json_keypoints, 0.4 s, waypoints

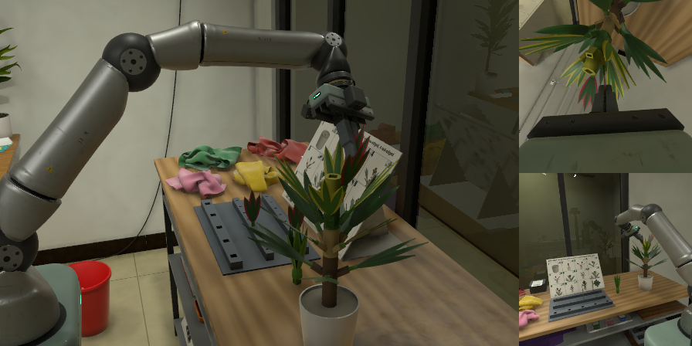R 634 -114 386, -8 -75 -65, 90 23 -37, 2. Base. Camera 230 -918 703, 26 89 -37, 96 -29 -2
{"arm": {"points": [643.9, -23.4, 464.2, 624.7, -116.1, 389.7, 644.1, -111.1, 381.6]}, "base": [0.0, 0.0, 0.000]}

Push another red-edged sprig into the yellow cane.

{"arm": {"points": [644.9, -23.2, 464.2, 614.9, -118.7, 394.2, 655.9, -108.2, 377.2]}, "base": [0.0, -0.2, 0.000]}
